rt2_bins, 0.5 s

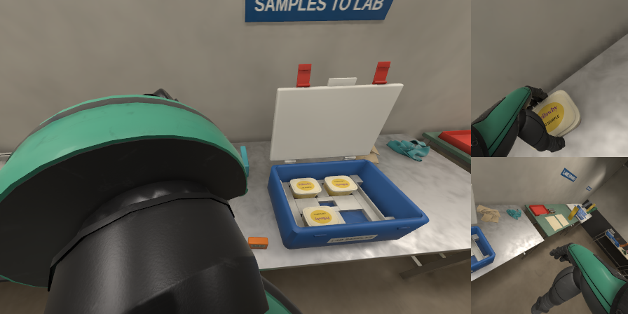R 546 -210 1502, 0 0 -100, 100 0 0, 96, tips 15 -12 123, 21 106 124, 4 106 125, -13 107 122, -28 104 102. L 204 825 875, -4 -8 -100, -40 -91 9, 76, tips 16 -2 124, 21 -93 125, 4 -93 125, -13 -92 122, -28 -92 108. Base. Head 62 42. Camera 44 74 1465, 34 66 -67, 88 -47 -1

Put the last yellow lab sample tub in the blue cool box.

0 128 128 128 128 128 128 0 128 128 128 128 128 128 128 128 128 128 128 128 128 128 128 128 128 145 128 128 128 93 127 128 129 128 128 128 128 128 128 128 128 128 128 129 128 128 128 128 128 128
